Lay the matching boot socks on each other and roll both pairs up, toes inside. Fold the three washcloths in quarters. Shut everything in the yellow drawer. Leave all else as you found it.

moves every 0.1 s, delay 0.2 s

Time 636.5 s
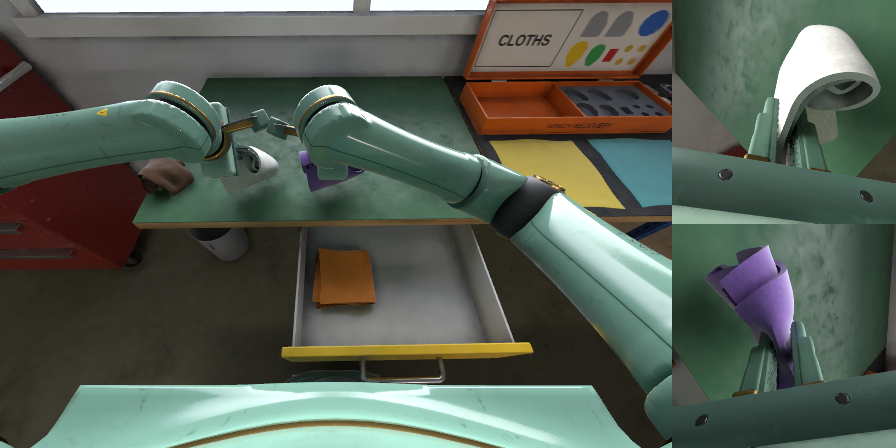C557 R499583350500575566500434575014e567565302 L448584352491575565510566425012e387540286 E500557

hold
hold
hold
hold
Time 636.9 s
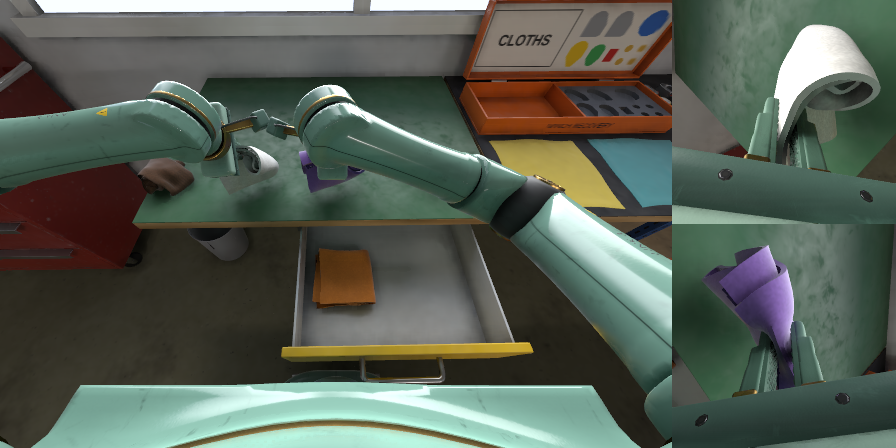C557 R499583350500575566500434575014e567565302 L448584352491575565510566425012e387540286 E500557

hold
hold
hold
hold
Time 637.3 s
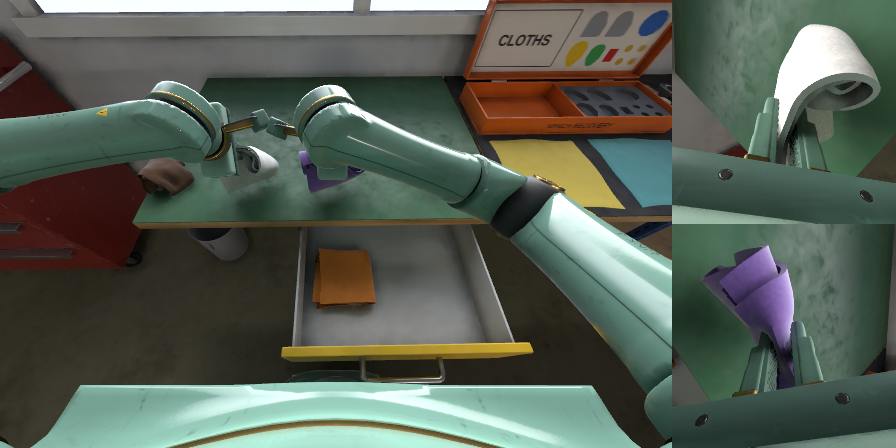C557 R499583350500575566500434575014e567565302 L448584352491575565510566425012e387540286 E500557

hold
hold
hold
hold
